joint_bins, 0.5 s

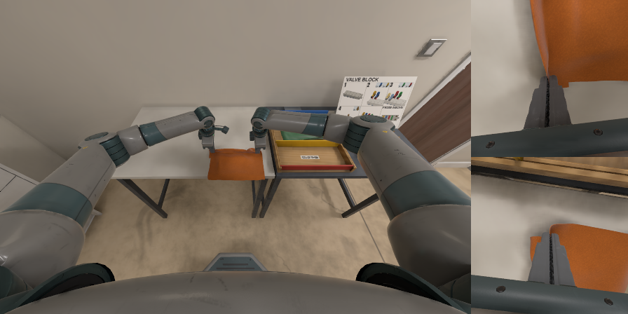R joints 73 24 -94 84 65 -77 -25, 684 -121 31, 17 -6 -98, -99 -1 -17, 2. L joints 65 25 -80 85 59 -81 -31, 690 125 32, 18 0 -98, -98 -1 -18, 2. Torso joints 799. Base. Head 0 52. Camera 133 0 689, 61 0 -79, 0 -100 0

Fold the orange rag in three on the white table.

131 130 129 135 127 125 132 65 130 130 129 135 127 125 131 56 128 128 128 128 128 128
